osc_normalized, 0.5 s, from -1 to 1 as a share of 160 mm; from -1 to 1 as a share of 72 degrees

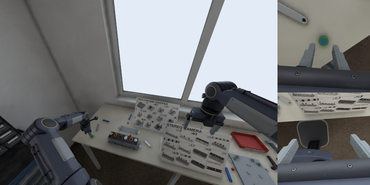R 400 -196 428, 0 0 -100, 0 -100 0, 110. L 437 563 61, 0 0 -100, -73 -69 0, 35. Base. Camera 59 22 830, 81 20 -55, 24 -97 0

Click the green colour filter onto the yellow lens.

[0.000, 0.000, 0.000, 0.000, 0.000, 0.000, -1.00, 0.005, -0.004, -0.239, 0.000, 0.000, 0.000, 0.35, 0.000, 0.000, 0.000]
